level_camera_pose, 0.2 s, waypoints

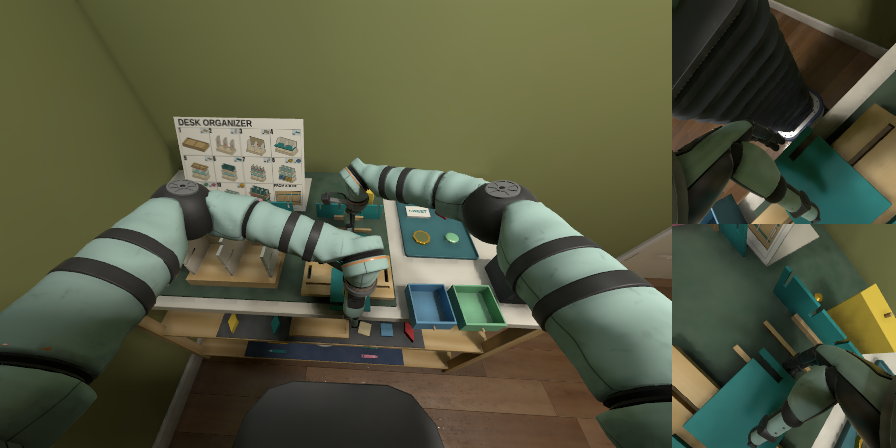R 38 524 414, -2 84 -55, 4 55 83, 80, tips 12 -7 104, 18 86 105, 3 85 106. L 33 523 223, 3 84 54, 3 -54 84, 80, tips 12 7 104, 18 -86 105, 4 -85 105. Base. Camera 1386, 0 75 66, 100 0 0
R510631353498584445504555583080t500500500i500500500m500500500 L508631306503584554503446584080t500500500i500500500m500500500 B500500500

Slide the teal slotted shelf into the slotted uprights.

R510632353 L508632306503584554503446584080t500500501m500499500
